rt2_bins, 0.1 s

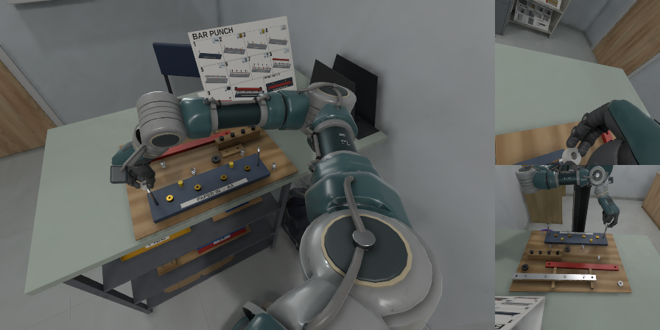R 488 -124 928, 0 0 -100, 91 42 0, 13, tips 15 34 124, 24 62 125, 5 61 124, -11 42 56, -22 42 51. Base. Camera 105 -62 1347, 43 -48 -76, -75 -67 0

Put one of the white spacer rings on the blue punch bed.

0 128 128 125 128 128 128 254 128 128 128 128 128 128 128 128 128 128 128 128 128 128 128 128 128 128
